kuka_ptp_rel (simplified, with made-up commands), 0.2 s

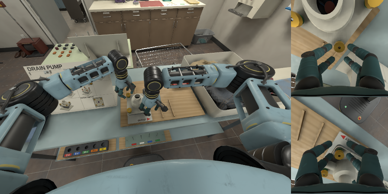R joints 85 36 -92 120 83 -87 -38, 368 -74 121, 0 0 -100, -54 84 0, 33, tips 19 -25 131, 19 24 131, -19 26 131, -19 -26 131. L joints 79 20 -83 83 80 -92 5, 502 49 119, 0 0 -100, -54 84 0, 35, tips 19 26 131, 19 -25 131, -19 -20 129, -19 20 129. Torso joints 713. Base. Head -9 54. Camera 126 -11 583, 57 -9 -82, -15 -99 0

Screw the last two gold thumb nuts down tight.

R: PTP_REL {A1 0.49, A2 0.42, A3 -0.30, A4 -0.91, A5 -0.02, A6 -0.02, A7 -27.08}
R: GRIP(33.7)
L: PTP_REL {A1 -1.69, A2 1.35, A3 1.75, A4 2.55, A5 -1.47, A6 -1.23, A7 26.43}
L: GRIP(33.5)
